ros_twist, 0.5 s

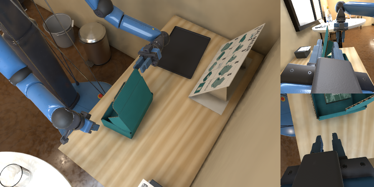R 434 -247 954, 15 30 -94, 99 -6 13, 26. L 525 47 1067, -7 -99 13, -94 2 -35, 26. Base. Camera 814 -454 1912, -24 41 -88, 90 44 -4

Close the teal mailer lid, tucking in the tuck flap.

right_twist: {linear: {x: 0.000, y: 0.000, z: 0.000}, angular: {x: 0.00, y: 0.00, z: 0.00}}
right_gripper: {position: 0.026}
left_twist: {linear: {x: -0.001, y: -0.034, z: 0.001}, angular: {x: 0.00, y: 0.00, z: 0.00}}
left_gripper: {position: 0.026}
cmd_vel: {linear: {x: 0.000, y: 0.000}, angular: {z: 0.000}}
